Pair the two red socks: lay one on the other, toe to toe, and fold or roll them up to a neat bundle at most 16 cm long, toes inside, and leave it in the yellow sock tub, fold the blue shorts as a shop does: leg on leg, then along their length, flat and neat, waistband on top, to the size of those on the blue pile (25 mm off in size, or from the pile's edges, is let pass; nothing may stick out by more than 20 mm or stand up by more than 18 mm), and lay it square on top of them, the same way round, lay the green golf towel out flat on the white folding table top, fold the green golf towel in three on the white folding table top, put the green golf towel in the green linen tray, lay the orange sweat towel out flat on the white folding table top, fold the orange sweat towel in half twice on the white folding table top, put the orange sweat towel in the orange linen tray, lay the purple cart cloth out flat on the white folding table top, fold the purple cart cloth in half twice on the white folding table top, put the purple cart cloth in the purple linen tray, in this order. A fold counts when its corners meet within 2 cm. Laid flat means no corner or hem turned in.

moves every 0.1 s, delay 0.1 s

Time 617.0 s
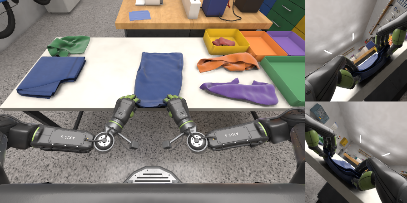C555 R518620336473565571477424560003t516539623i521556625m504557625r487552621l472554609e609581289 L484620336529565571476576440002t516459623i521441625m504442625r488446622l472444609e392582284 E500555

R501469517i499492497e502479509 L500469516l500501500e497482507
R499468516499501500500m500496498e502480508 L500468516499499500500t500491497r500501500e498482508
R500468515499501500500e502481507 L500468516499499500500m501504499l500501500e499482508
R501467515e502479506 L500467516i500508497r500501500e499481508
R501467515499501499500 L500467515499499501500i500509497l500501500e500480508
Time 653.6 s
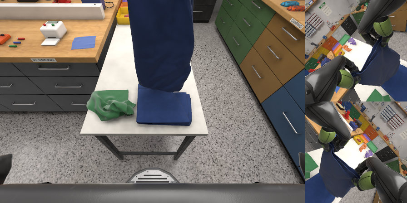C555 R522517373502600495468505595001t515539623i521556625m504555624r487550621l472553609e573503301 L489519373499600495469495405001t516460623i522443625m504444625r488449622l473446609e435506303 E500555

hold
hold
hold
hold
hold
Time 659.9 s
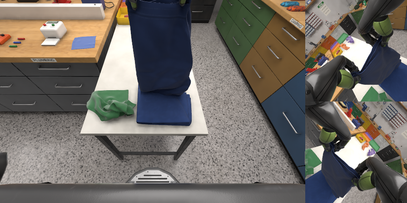C555 R523533364502600495467505594001t515539623i521556625m504555624r487550621l472553609e587510301 L489535364498600496469495405002t516460623i522443625m504444625r488449622l473446609e423512303 E500555

R497509480e510502496 L497509480500501500500
R497509481e508503497 L496509480
R496509480500499500500e508503497 L496509480499501500500
R497510480e508503497 L497510480
R498510481500499500500 L498510481500501501500
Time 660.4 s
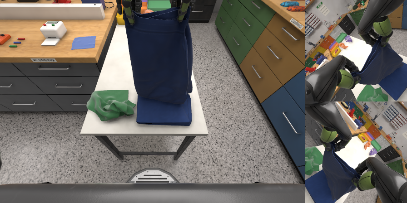C555 R521539354502600495466505594001t515539623i521556625m504555624r487550621l472553609e593511298 L488541354498600495467495406001t516460623i522443625m504444625r488449622l473446609e415514301 E500555

R499511481499499500500 L498510481
R499512481499498500500 L499511482499501500500
R498512482 L499512482499502500500
R499513483500499500500 L498512482500502500500
R499514482500498500500 L498512482
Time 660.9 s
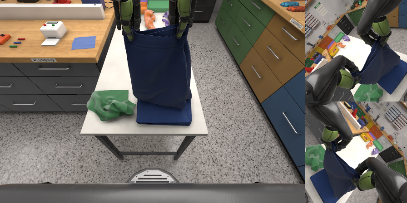C555 R520546344502600495464505593001t515539623i521556625m504555624r487550621l472553609e598513296 L487548344498600495465495406001t516460623i522443625m504444625r488449622l473446609e409516299 E500555

R499514482 L498513483500501500500
R499514483500499500500 L499514483499502500500e493503496
R500515484 L499514484
R501515484500499500500e506503497 L500514484500501500500
R501515485500498500500 L500514485500501500500
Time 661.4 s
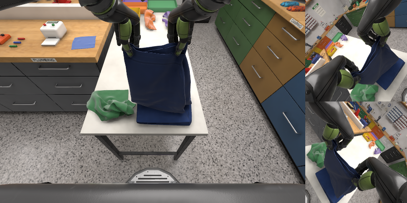C555 R520555336502600495462505592001t515539623i521556625m504555624r487550621l472553609e602516295 L486556336498600495463495407002t516460623i522443625m504444625r488449622l473446609e404518297 E500555

R501515485 L500515485500502500500
R500516486499499500500 L500516485
R500516486499498500500 L500516486500501500500
R500516486 L500515486
R501516486500499500500 L501516486500501501500
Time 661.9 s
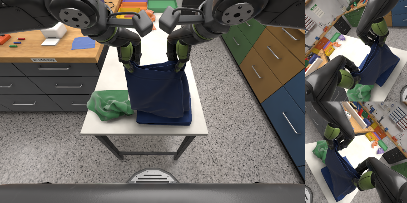C555 R520564329502600495459505591001t515539623i521556625m504555624r487550621l472553609e605519294 L487565329498600495461495408001t516460623i522443625m504444625r488449622l473446609e402521297 E500555

R501517486500499500500 L500516487500502501500
R501517487 L500516487
R501517488500498499500 L500516487500501500500
R501517488e503505500 L500516487500501500500
R501516489500499500500e502504500 L500515489500502500500
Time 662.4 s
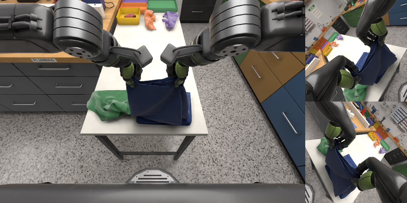C555 R520574322502600495457506590001t515539623i521556625m504555624r487550622l472553609e607523295 L487574322497600496459495409001t516460623i522443625m504444625r488449622l473446609e401525297 E500555

R501513491 L501513491
R501509493500499500500 L500509493
R501506494 L500506495
hold
hold
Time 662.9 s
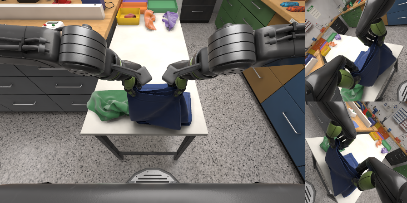C555 R521580318502600495456505590001t515539623i521556625m504555624r487550621l472553609e607525295 L487580319497600496457495410001t516460623i522443625m504444625r488449622l473446609e401528298 E500555

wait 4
R500499504 L500500503499500500500
R501500510 L500501508
R501502515499500499500 L501502514498501500500
R501503519498500499500 L501503518498501501500
R501505521498500499500 L500505520498500501500e504502503
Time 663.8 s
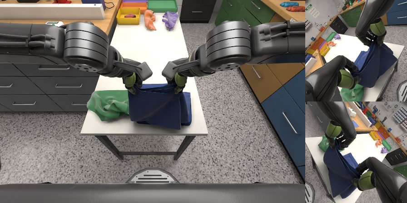C555 R521581323503600494456506590001t515539623i521556625m504555624r487550621l472553609e607526296 L487581322497600494457493410001t516460623i522443625m504444625r488449622l473446609e401529299 E500555

R501506522499500499500 L500506521498500501500
R500508522499500499500 L501507520
R500509521498500499500e494504507 L500510520499500501500
R501512520e494504506 L500512520498500501500
R501513520499500499500 L500513520
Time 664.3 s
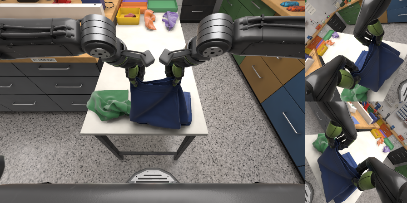C555 R521585335505599490456511589001t515539623i521556625m504555624r487550621l472553609e604529299 L488585334495599490457489410001t516460623i522443625m504444625r488449622l473446609e404532301 E500555

R500515520499500499500 L500514519499500501500
R500515519499500499500 L500514519499500501500
R500515519499500499500 L499515520499500501500
R499515518498500499500 L499516519498500501500
R500515518498500499500 L499516518
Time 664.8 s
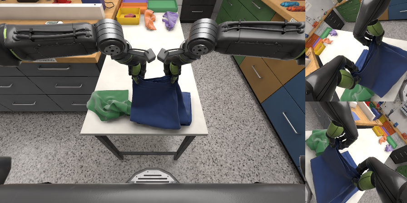C555 R521594346506599487456515589001t515539623i521556625m504555624r487550621l472553609e600533303 L488594345493599486457485411001t516460623i522443625m504444625r488449622l473446609e407537305 E500555

R500515518499500499500 L499515518499500500500
R500514518499500499500 L499515518499500501500
R500514518499500499500 L499516518498499501500
R501515518498501499500 L500516518498499501500e513507507
R500516518498501499500 L500516518499500501500
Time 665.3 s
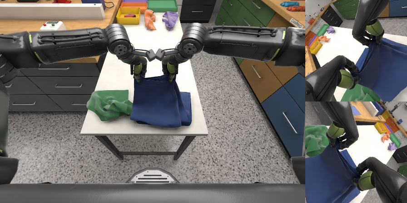C555 R521602356508598483456519588001t515539623i521556625m504555624r487550622l472553609e595539307 L488603355492598482458481411002t516460623i522443625m504444625r488449622l473446609e412542308 E500555

R500516517499501499500 L500516517499500501500
R500516516499501499500 L500517516498499501500
R500517516498500499500e485509507 L500516516498499501500
R500517516498500499500 L499517515
R500517516499501499500 L499517515499500501500
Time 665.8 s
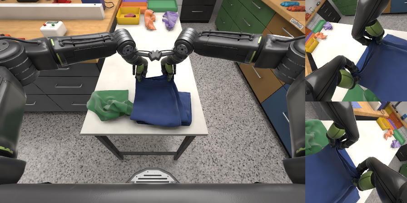C555 R521612366510597479458523588001t515539623i521556625m504555624r487550621l472553609e588544310 L488612365491597478459476412001t516460623i522443625m504444625r488449622l473446609e419547311 E500555

R500517516499501499500 L499518515498499501500
R500518515499501499500 L500518515498499501500
R500518514499500499500 L500518515
R501518514498500499500 L500518514499500501500
R501518513498501499500 L500519513498499502500
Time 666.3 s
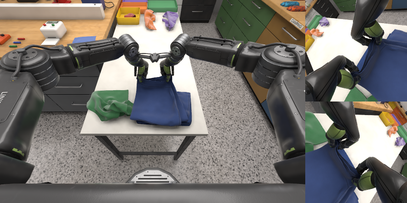C555 R521623375511596475459527587001t515539623i521556625m504555624r487550621l472553609e579551313 L488623374489596474460472413001t516460623i522443625m504444625r488449622l473446609e427554313 E500555

R500517511499501499500 L499518511
R500514509 L499514509
R500510506500500499500 L499509506500500500500
R500505504 L500505503
R500502501 L500503501500500501500
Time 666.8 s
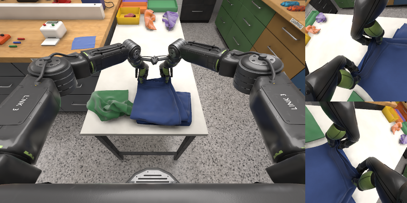C555 R521632381512595472460530587001t515539623i521556625m504555624r487550621l472553609e570558314 L488632380488595472461469413001t516460623i522443625m504444625r488449622l473446609e436560314 E500555

R501500499500500500500
R501499499 L500499498500500500500
hold
hold
hold
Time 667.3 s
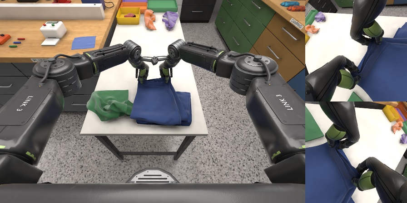C555 R521633381513595472460531586001t515539623i521556625m504555624r487550622l472553609e569559315 L488633380488595471461469413001t516460623i522443625m504444625r488449622l473446609e438561314 E500555

hold
R501498497502501500500t501510497r500501500
R501498496504502501500t500503498i500499499m500502500r500506500l500505500
R502498495506503503500t500495500i500505500m500506501r500511500l501507500e515494498
R503498494508503503500t500492501i500507500m500508501r501508499l500510500e518493497 Le504498501
R502498493509503503500t499488501i500509500m500509501r500511500l500511500
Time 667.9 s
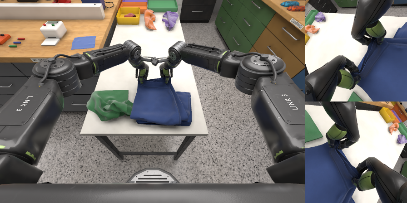C555 R521632381510597477462525589004t515538623i521557625m504557624r487555621l472556609e573557314 L488633380488595471461469413001t516460623i522443625m504444625r488449622l473446609e438561314 E500555

R500498493510504504500i500507500l500508500
R501500493510504504500t500494500i500505500m500505500r500507501l500507500
R500500494510503504500
R500500495510503504500r500502500
R500501496510503504500
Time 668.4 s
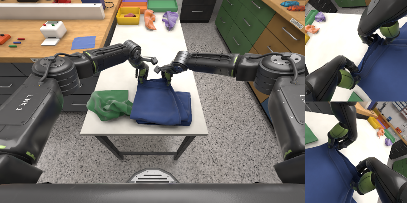C555 R521632379503600495467506594026t515526624i521567625m504567625r488567622l472569609e584555311 L488633380488595471461469413001t516460623i522443625m504444625r488449622l473446609e438560315 E500555

R500501496510503503500
R500501496511503503500
R500501497511503503500
R500501497511502503500
R500501497509502502500
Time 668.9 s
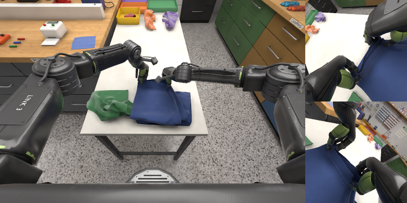C555 R521633378496598517473483595027t515526624i521567625m504567625r487568621l472570609e591563307 L488633380488595471461469413001t516460623i522443625m504444625r488449622l473446609e438560315 E500555

R499501497508502502500
R499500498506501502500
R499499498504500501500
hold
hold
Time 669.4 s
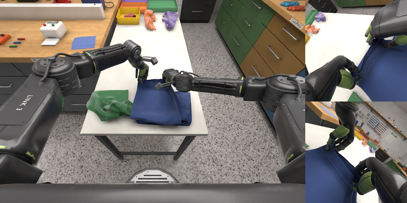C555 R521634378493596528476471593027t515526624i521567625m504567625r487568621l472570609e593568305 L488633380488595471461469413001t516460623i522443625m504444625r488449622l473446609e438560315 E500555

hold
R499499500t500502500m500499500r500495500l500495500
R499499501t500507499i500497500m500498500
R499498501t500504500i500496500m500495500
R499498501t500504500i500496500m500495500r500496500l500496500e497497503
R499498501i500496500m500495500e496497503
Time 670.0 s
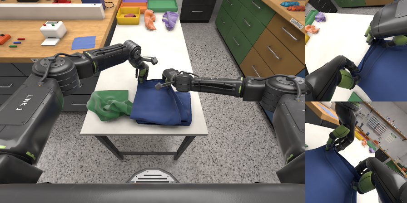C555 R521634379493596528476471593020t515530624i521565625m504565625r487563621l472565609e593568305 L488633380488595471461469413001t516460623i522443625m504444625r488449622l473446609e438560315 E500555

R499498501t500503500i500496500m500495500r500495500l500495500e497499502
R499497502t500503500i500496500m500495500e497499501 L499498499
R499498501t500499500i500495500m500495500r500495500l500495500e497500501
R499497501i500495500m500495500r500495500l500495500e497500501
R499499501i500495500m500495500r500495500l500495500e497500502
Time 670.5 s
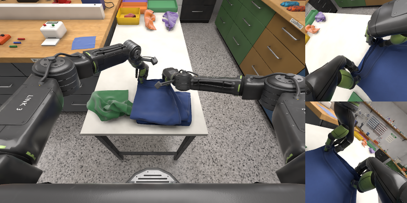C555 R521633380493596528476471593011t515533624i521560625m504558625r487558622l472559609e592567306 L488633381488595472461469413001t516460623i522443625m504444625r488449622l473446609e438560315 E500555

Ri500495500m500495500r500495500l500494500e498500502
Ri500495500m500495500r500495500l500495500
Ri500494500m500494500r500494500l501495500
Ri500494499m500495499
R500499499i500494498
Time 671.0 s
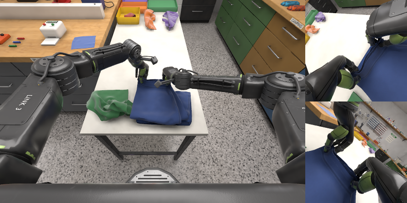C555 R520632381493596528476471593007t515530624i521553626m504550626r487550622l472551609e591566306 L488632381488595471461469413001t516460623i522443625m504444625r488449622l473446609e438560315 E500555

Rt500508499
Rt501514497i499495498m500498498
Rt501517496i499494498m500497498
Rt501516495i499493497m500496498
Ri499492497m500495498
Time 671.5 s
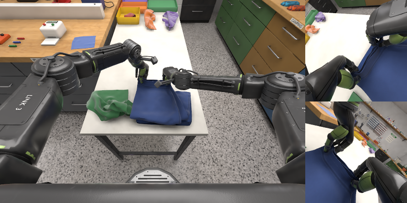C555 R520633381493596528476471593002t515532624i521550625m504549625r487547622l473549609e591566306 L488632381488595471461469413001t516460623i522443625m504444625r488449622l473446609e438560315 E500555

Rt501516495i499492497
hold
Ri499491497m501495498
R500499499498500500500m501494498
R500498499495500499500
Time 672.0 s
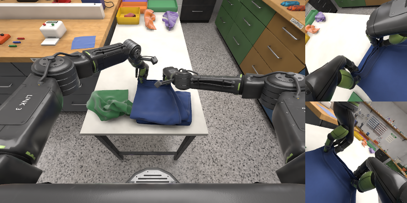C555 R521633380493596528476472593001t515533624i521549625m504548626r487547622l473549609e591566306 L488632381488595471461469413001t516460623i522443625m504444625r488449622l473446609e438560315 E500555

R500497499493499498500t501515496i499495498m501497498r500502500l499501500
R499497499491499498500t501510498i500501500m500503499r500505500l499505500
R500498497489499498500t500498500i500513501m500516500r500515501l499515500
R501498494489500497500t500503500i500509501m500509500r500508500l499509500
R501498494494500498500t500494499i500518499m500517499r500513500l500513500e494489504
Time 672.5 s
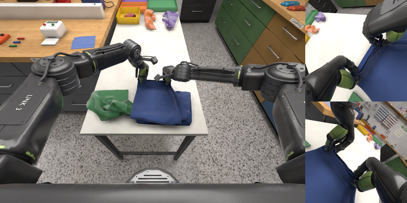C555 R521632379496599512474488596007t515533625i521554626m504556625r487556622l472558609e589560309 L488632381488595471461469413001t516460623i522443625m504444625r488449622l473446609e438560315 E500555

R500499496t500494500m500509500r500508499l500508500
R500500497504500501500t500494500i500508500m500506500r500508500
R500502497508501502500i500501500l501503500
R501502497512501503500
R500502497514501503500
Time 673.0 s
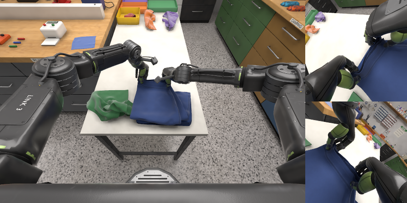C555 R521633378496599516475483595025t515527625i521567625m504566625r487567622l472568609e589560308 L488633380488595471461469413001t516460623i522443625m504444625r488449622l473446609e438560315 E500555

R500501497513501503500
R500500497510500503500
R499500498506500502500
hold
hold
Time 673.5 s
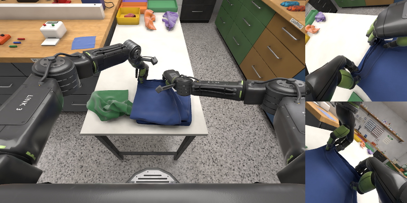C555 R521634378491594534477465591025t515527625i521566625m504566625r487567622l473568609e594570304 L487633381488595471461469413001t516460623i522443625m504444625r488449622l473446609e438560315 E500555

R500499499
Rt500503500i500497500m500498500r500498500l500498500
R500499499t500506499i500499500r500494500l500494500
R499498500t500504500i500498500m500497500r500497500l500497500
R499498501t500503500m500499500r500495500l500495500
R499498502t500506498i500496499m500498499r500497500
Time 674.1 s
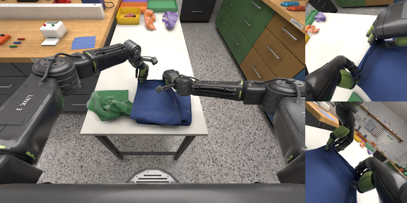C555 R521634378491594533477465591018t515531624i521565625m504564625r487563622l473564609e594570304 L488633381488595471461469413001t516460623i522443625m504444625r488449622l473446609e438560315 E500555

R499498501t500503500i500495500m500496500
R499497501t500504500m500495500r500496500l500497500
R499497501t500501501
R499498501t500503500i500495500m500495500r500494500l500494500
R499498501t500504500i500495500m500495500r500494499l500494500
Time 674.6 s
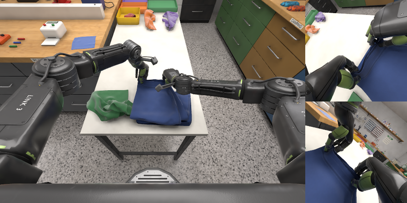C555 R521634380491594533477465591009t515535624i521560625m504559625r487557622l472560609e593569304 L488633381488595471461469413001t516460623i522443625m504444625r488449622l473446609e438560315 E500555

R499498501t500505500i500495500m500495500r500494499l500494500
Rt500505500i500494500m500494500r500494500l500494500
Rt500507500i500494500m500494500r500495500l500494500
Rt500508499i500493499m500494499r501496500
Rt500506498i500493498
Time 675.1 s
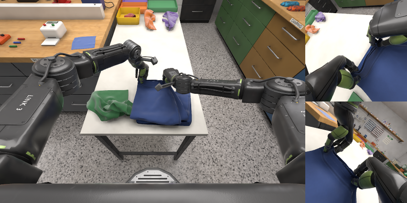C555 R521634380491594533477465591003t515536626i521555627m504552627r487549622l472550610e593569305 L488633381488595471461469413001t516460623i522443625m504444625r488449622l473446609e438560315 E500555

Rt501513497i499493498
Rt501518494i499491497m501494497r500499500
Rt501523493i498489496m501494497
hold
hold
Rm500493497
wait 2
R500498500497500499500i500488495
R500498500494499498500i500488496
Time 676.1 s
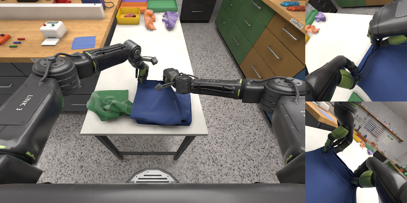C555 R521634380491594533477465591000t515537626i520553626m503552627r488547622l472549610e593569305 L488633381488595471461469413001t516460623i522443625m504444625r488449622l473446609e438560315 E500555

R500497499492499498500t501516494i500492497m501496497r500503500l500503500e493482508
R500498498490499497500t500508497i500497498m501500498r500506500l500506500
R500498497489499497500t500495498i500509500m501510498r500511500l500515500
R500499495490499497500t500502498i500505500m500504499r500507500l500506500
R501498495493499498500t500490498i499516498m500514499r500510500l500514500
